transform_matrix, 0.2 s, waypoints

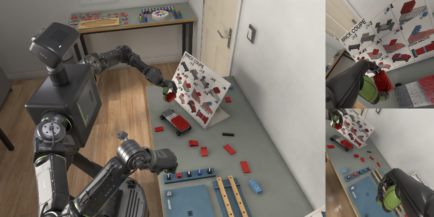R 443 -266 322, 0 1 -100, 77 64 1, 0, tips 17 41 106, 20 50 107, 6 44 64, -10 43 57, -22 42 52. L 413 368 133, 0 0 -100, -60 -80 0, 57, tips 15 -11 125, 23 -83 125, 6 -83 125, -10 -43 56, -22 -42 51. Base. Camera 523 -746 1061, -10 73 -68, 99 9 -5
right matrix: -0.643 0.766 0.003 0.443 0.766 0.643 0.006 -0.266 0.003 0.006 -1.000 0.322; gripper: 0.000; thumb: 0.017 0.041 0.106; index: 0.020 0.050 0.107; middle: 0.006 0.044 0.064; ring: -0.010 0.043 0.057; little: -0.022 0.042 0.052
left matrix: 0.800 -0.600 0.002 0.413 -0.600 -0.800 -0.002 0.368 0.003 0.000 -1.000 0.133; gripper: 0.057; thumb: 0.015 -0.011 0.125; index: 0.023 -0.083 0.125; middle: 0.006 -0.083 0.125; ring: -0.010 -0.043 0.056; little: -0.022 -0.042 0.051
base: 0.000 0.000 0.000

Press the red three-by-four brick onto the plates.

right matrix: -0.649 0.761 0.004 0.444 0.761 0.649 0.000 -0.266 -0.003 0.004 -1.000 0.322; thumb: 0.021 0.061 0.091; index: 0.023 0.032 0.092; ring: -0.011 0.043 0.057
left matrix: 0.799 -0.602 0.003 0.414 -0.602 -0.799 -0.002 0.369 0.004 0.000 -1.000 0.132; gripper: 0.043; thumb: 0.019 -0.058 0.110; index: 0.022 -0.057 0.120; middle: 0.005 -0.058 0.118; ring: -0.011 -0.043 0.056; little: -0.021 -0.041 0.052
base: -0.035 0.003 -0.161
